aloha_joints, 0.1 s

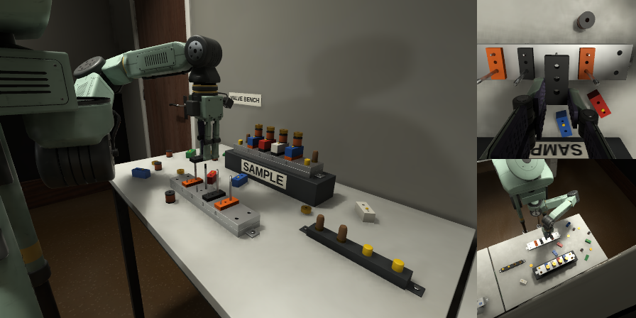R joints -74 110 59 133 54 96 -66, 512 -5 992, 0 0 -100, 1 100 0, 25. Torso joints 616. Base. Camera 170 -522 1175, 63 71 -32, 75 -66 1
[-1.297, 1.927, 1.030, 2.327, 0.944, 1.680, -1.154, 0.21, 0.616, 0.000, 0.000, 0.000]

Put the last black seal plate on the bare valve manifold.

[-1.296, 1.923, 1.050, 2.335, 0.955, 1.670, -1.160, 0.11, 0.616, 0.000, 0.000, 0.000]
